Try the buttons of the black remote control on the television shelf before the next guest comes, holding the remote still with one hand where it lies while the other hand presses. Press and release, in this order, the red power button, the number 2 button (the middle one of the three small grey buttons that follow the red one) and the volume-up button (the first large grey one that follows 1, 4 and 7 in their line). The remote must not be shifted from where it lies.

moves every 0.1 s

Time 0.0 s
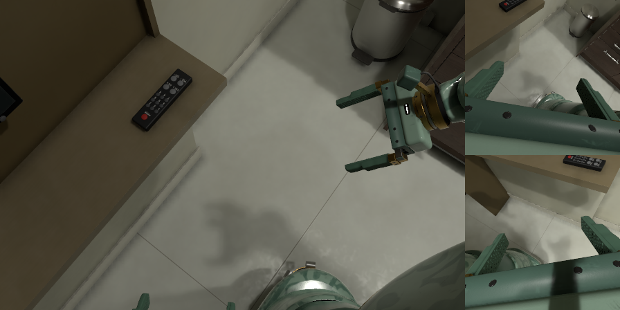C570 R545671323422563497497502600110e635601283 L483659255512566574599494489110e525614161

R500500500500500500478 L500500500500500500492
R496499502502498500500 L498499503501502501500
R490497504505496499464 L496498507502504502490
R478493510508492499500 L491496516502508504500
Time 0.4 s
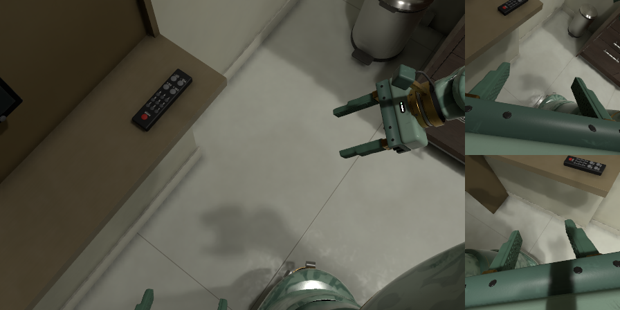C570 R543670324423563497493497600065e635602284 L482658257514565575599496485093e523615161

R464489516511489499478 L486494527503511506492
R455487520513487498500 L482494534504513506500
R454487521514487498478e468512526 L481493535505513506491
R454486520515487498500 L481492534505513507500
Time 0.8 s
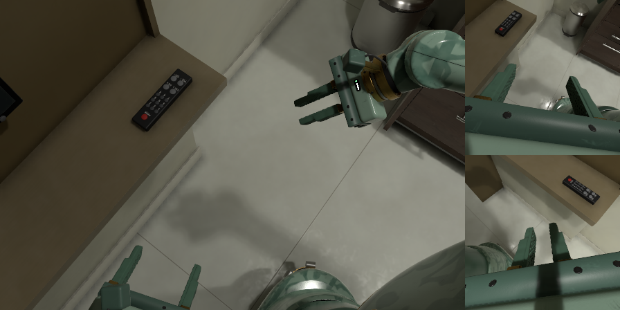C570 R524665332425566495475479594022e624606295 L475656271522562575594507467076e509617171

R454485519515487499478 L482492533505513507492
R455486520514487499500 L481493533505513507500
R455486520514487498500 L481493534505513507500
R454486520514487498500 L481493535504513507500e472489539
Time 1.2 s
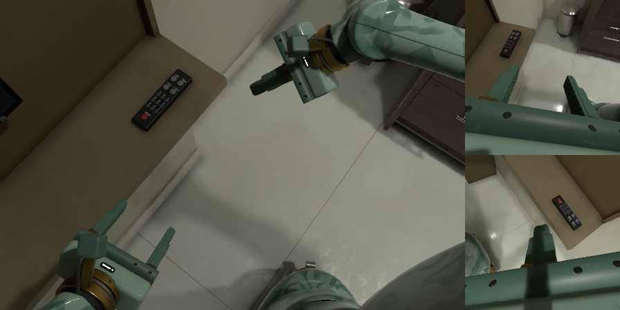C570 R505659341428569495457461581000e608608306 L467653285531559575585519450068e495615185

R454485520514487498500 L482492534504513507500
R455485520514487499500 L482493533504513507500
R455485520514487499500 L482493533505513507500
R457487518514487498500 L483493531505513507500
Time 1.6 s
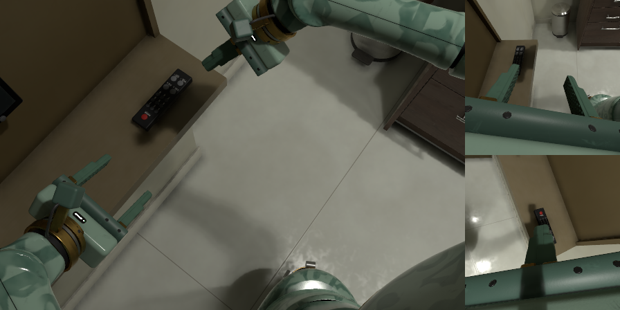C570 R485653349430571495442447562000e589606315 L460650299540557572571531436068e483607202

R462488517514488498500 L485494527504513507500
R471490512512490499500 L489495520503511506500
R482493508508493499500 L493497513502507504500
R492496504505496500500 L497498506501503502500
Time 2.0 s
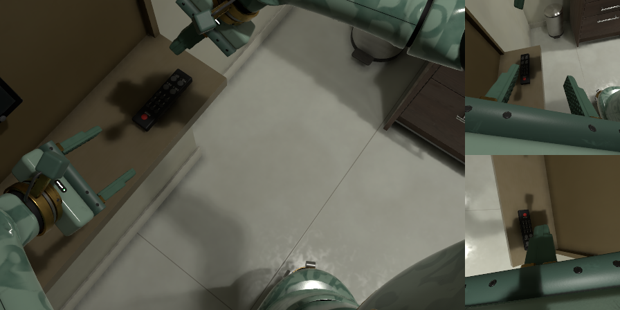C570 R474650354432573497434440545000e575602320 L455649307546557568559538429068e475595217

R498498501 L499499502500501501500
hold
hold
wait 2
L501499499
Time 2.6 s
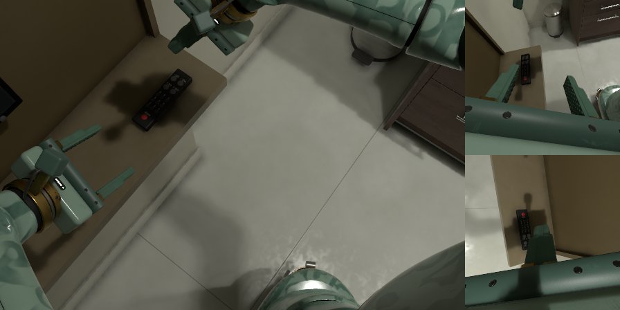C570 R474650354432573497434439544000e574601320 L455649308545558568558538429068e474593218

Re499503500 Le501506497
Re500506500 Le501509497
R500499500e501507501 Le501511497
Re501507503 Le501512497
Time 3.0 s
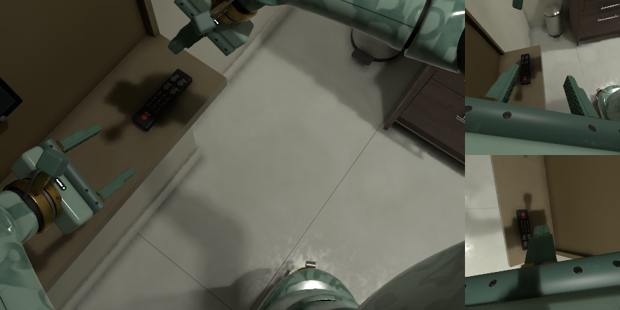C570 R474650354432573497434439544000e574603320 L455649307545558568558538428068e475597217

Re501508503 Le500513496
Re502509503 Le500514496
Re502511504 Le500516496
Re502512504 L500499500e500517496
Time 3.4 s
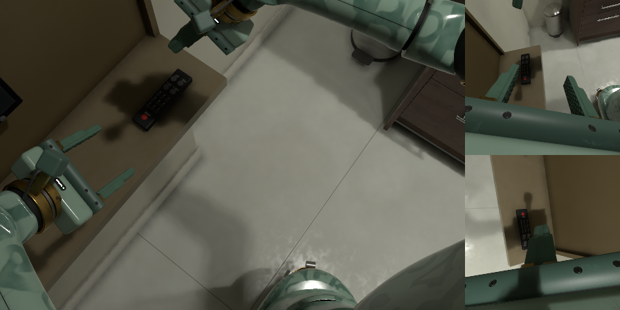C570 R474650355432573498434439544000e575607321 L455649308545558568559538429068e475603215

Re502513504 L500499500e499518496
Re501513505 Le499518496
Re501514506 Le499520496
R500498500e501515506 Le498521496
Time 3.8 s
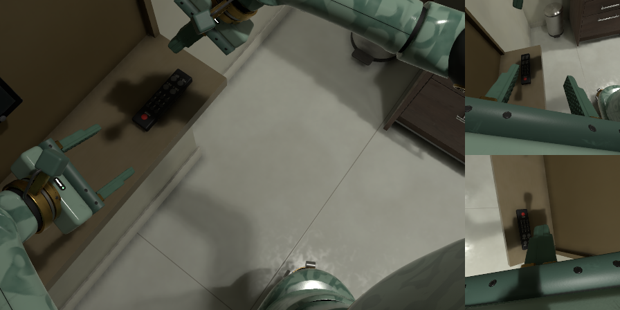C570 R474650354432573497434439544000e576613323 L455649308545558568559538429068e475611213

Re501516506 Le497521497
Re500516507 L500498500e497521497
Re500516507 Le496521498
Re500516507 Le496521498
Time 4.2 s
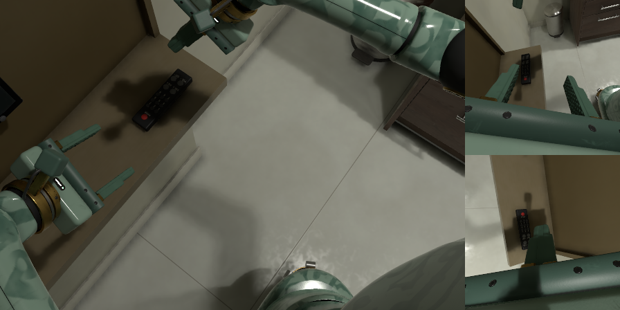C570 R474649354432573497434439544000e577620326 L455648308545558568559538429068e473620212

Re499516507 Le495520498
Re499516508 Le495520499
R500499500e499516508 Le494520499
Re498516508 Le494520499
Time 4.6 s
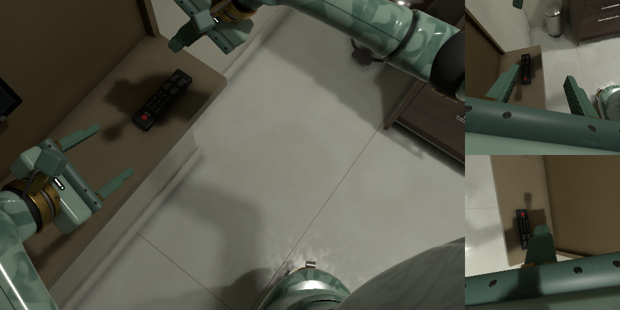C570 R474650354432573497434440544000e576627329 L455648308545558568559538429068e471628212

Re498515508 Le493519500
Re498514509 Le493518500
Re498514509 Le493518500
Re497514509 Le493518501
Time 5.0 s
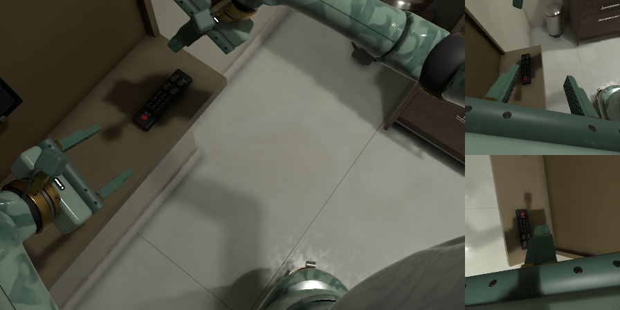C570 R474649354432573497434440544000e576633332 L455648308545558568559538429068e468636212

Re497514509 L501499500e492518501
Re496514509 Le491518501
R500500500e496514509 Le491517502
Re496513509 Le491516502
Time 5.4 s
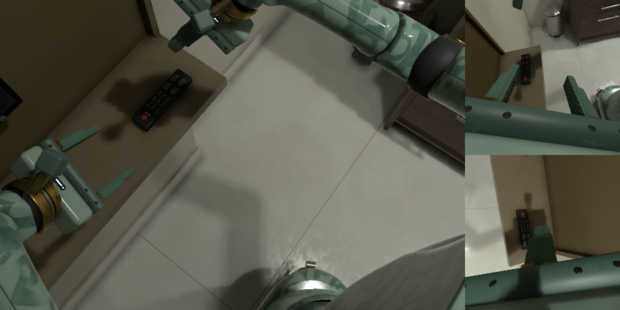C570 R474650354432573497434440544000e574639336 L455648308545558568559538429068e464643213

Re496512509 Le491516502
Re496512509 Le491515502
R500499500e495512509 Le490515502
Re495512510 Le490515503
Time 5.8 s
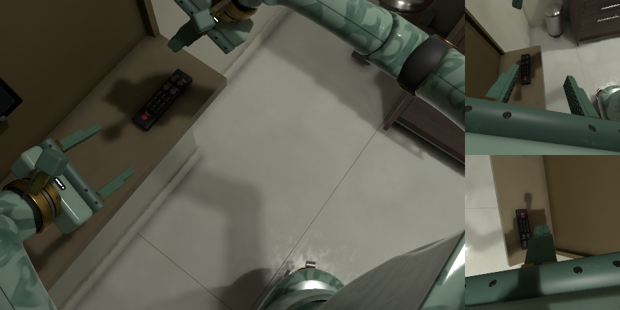C570 R474650354432573497434440544000e573645340 L455648308545558568559538429068e460650214

Re495512510 Le489515503
Re495511510 Le489515503
R500500500e496509509 L501500499e491513503
Re496508507 Le493511503
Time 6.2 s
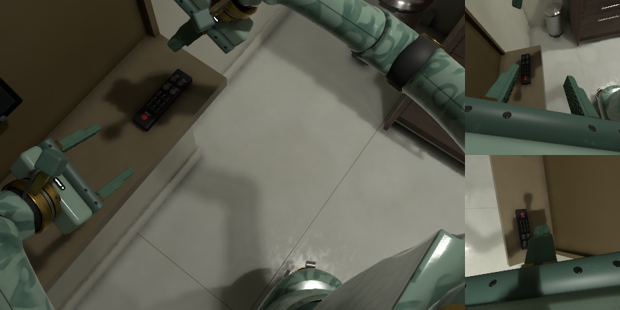C570 R474650354432573497433440544000e571649344 L455649308545558568559538429068e456656215

Re497506506 Le494508502
Re497506505 Le494507502
Re497505505 Le495506502
Re498504504 Le495506501
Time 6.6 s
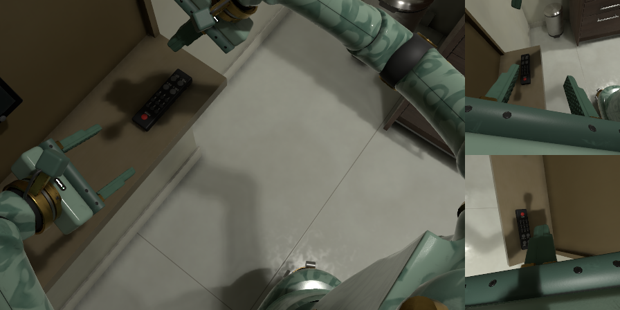C570 R474650354432573497433440544000e569652347 L455649307545558568558538428068e453659216

L500500500
Re499503502 Le498504501
R500501499
L500501500
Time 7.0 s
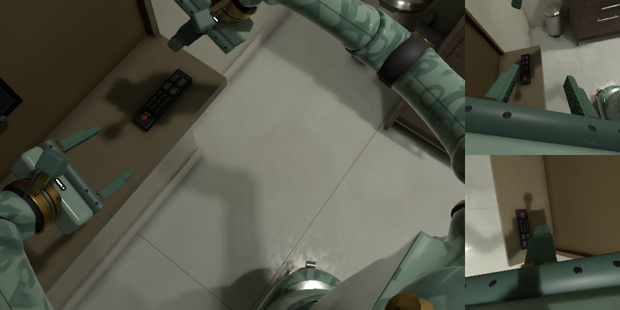C570 R474650354432573497433440544000e569653348 L455649308545558568559538428068e452660217

R500500500500501500500
hold
L501500499
hold
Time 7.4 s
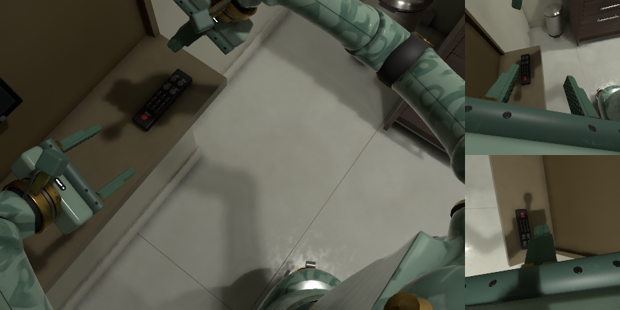C570 R474650354432573497434440545000e569653348 L455649308545558568558538428068e452660217

hold
L500501500e496501497
R500505500e506498507 L500505500e487500490
R500512500e510498512 L500511500e481502486
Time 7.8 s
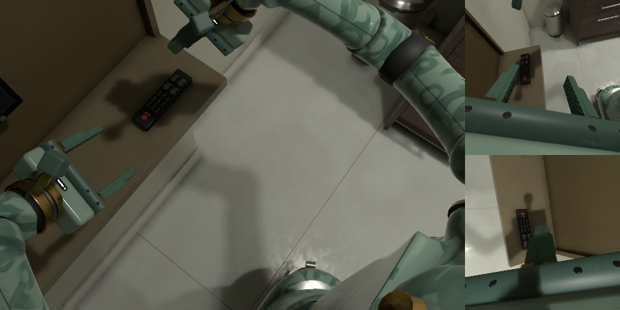C570 R474652354432573498434440545000e570653349 L455650308545558568558538428068e450660215

R500518501e511502512 L499518500e480506485
R500523500e509508511 L499523500e481511486
R500527500e509512510 L499527500e483514487
R500527500e507514509 L500527499500500499500e485516489
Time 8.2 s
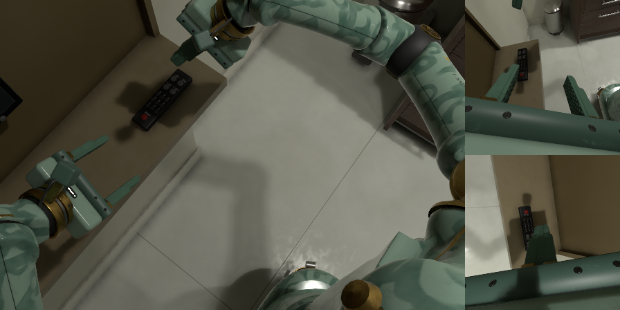C570 R474662355432573498434440545000e574656353 L455661308545558568559538428068e442664209

R500523500e504515508 L500522499e487516493
R501522500e503515507 L500522500e488516494
R501520500e502515507 L500521500e489516496
R500520500e502515507 L500521500e489516496
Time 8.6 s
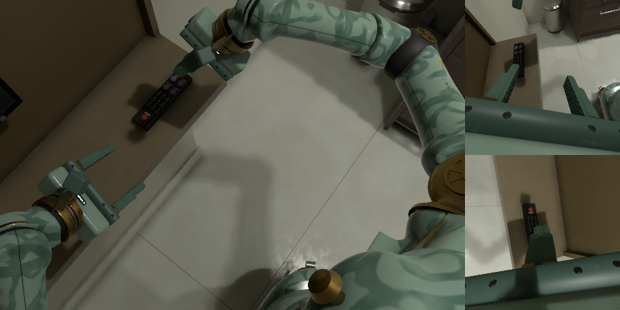C570 R474672355432573497434440545000e576662357 L455671308546558568559538428068e437671207

R500521500e501515507 L500520499e489516496
R500520500499500499500e501515507 L501519499e489516497
R501520499e501516507 L501519500e489516497
R501520500e502516507 L501521500e489517497
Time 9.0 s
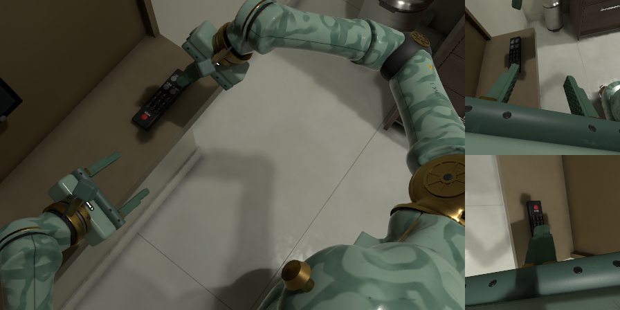C570 R474681355433574497433441545000e576669360 L455679308546558568559538429068e432678205

R501520500e503516507 L500520500e489517497
R500519499e502516507 L500520499e489516497
R500519499e502515506 L501519499e488514497
R501519499501499501500e503515507 L501519499e488513497
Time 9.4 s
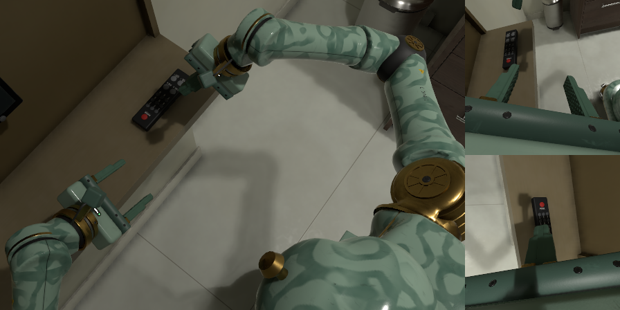C570 R474689355433574497433441545000e577675362 L455688308546558568559537429068e427684204

R501517500e503514507 L501517499e487512498
R501513499e501512508 L501513499e486510498
R501506499e501505506 L501506499501501501500e489502498
R501500499e501500502 L501501499e494496497
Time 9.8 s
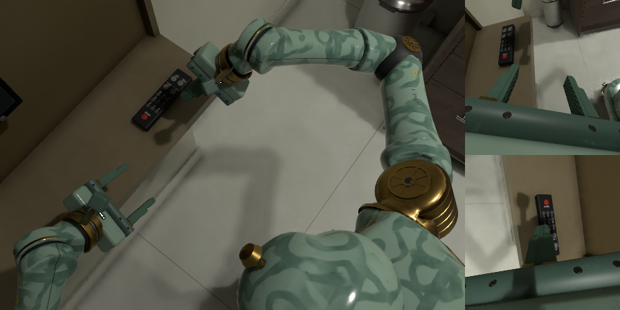C570 R474694355432573497433440544000e578680365 L455693308545558568558539428068e422688204

R501498499e501498500
hold
hold
hold
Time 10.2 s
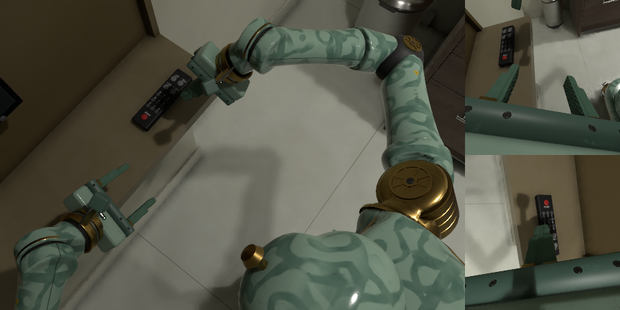C570 R474694354432573497433440544000e578679365 L455693308546558568558538428068e422687203

R501501500500501500500 L498500507498498498500
R501503500500502500500 L496501516496497497500
R500506501500503500500 L492504532494495495500
R500508502500503500500 L488506545492493494500
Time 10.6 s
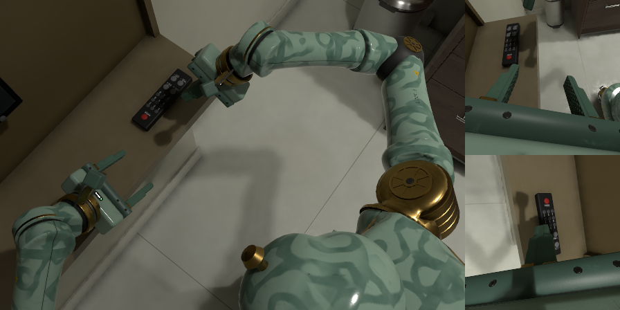C570 R474695355432573499435440546000e578680365 L452694317545560566564530429068e422685210

R500509502500503500500 L487509551491493494500
R500510502500503500500 L488512552491493494500
R499510501500503501500 L490516551491492494500
R499509501500504501500 L493520549491492494500
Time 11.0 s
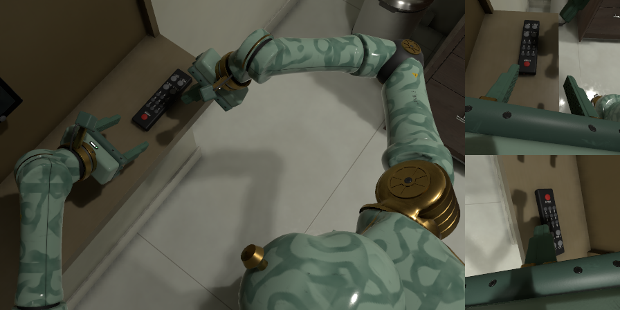C570 R473700356432573502437440549000e579681365 L448700339545564562573514433068e429680232

R499508501500504500500 L497522539491492494500
R499506501500503500500 L501522528492492495500
R499503500500502500500 L502518516494493496500
R500501500500502500500 L502512508496496497500
